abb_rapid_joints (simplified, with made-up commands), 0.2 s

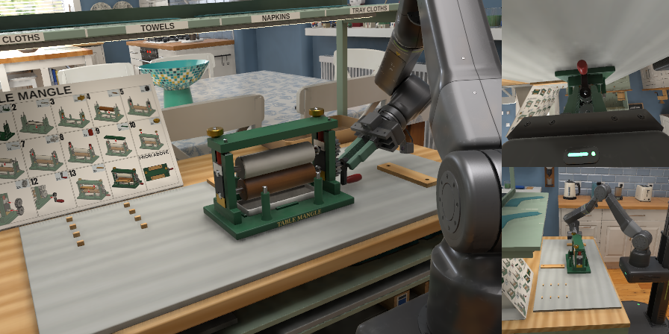R joints 33 54 69 47 97 -135, 510 -155 857, 0 87 -50, -100 0 0, 21. Torso joints 376. Base. Camera -240 480 1184, 84 -44 -32, -49 -87 -7
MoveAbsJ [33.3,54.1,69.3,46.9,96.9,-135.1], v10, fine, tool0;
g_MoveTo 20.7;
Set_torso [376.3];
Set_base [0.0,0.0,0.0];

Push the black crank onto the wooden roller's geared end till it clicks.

MoveAbsJ [33.0,54.0,69.6,47.0,96.7,-135.1], v20, fine, tool0;
g_MoveTo 0.2;
Set_base [0.0,-0.1,0.0];
